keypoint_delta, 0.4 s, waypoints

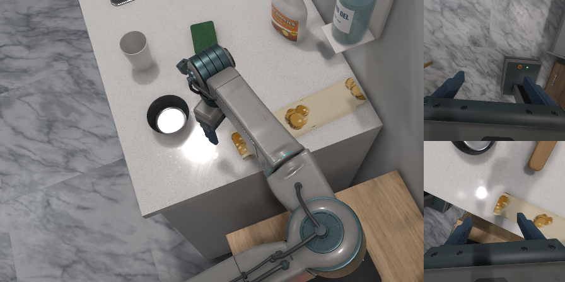R -81 903 414, 3 100 -7, 59 4 80, 83. L -994 841 102, 0 100 0, 94 0 33, 110. Camera 1947, -11 92 38, 99 12 0

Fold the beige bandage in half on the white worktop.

R532532515482507540539492456 L500500500
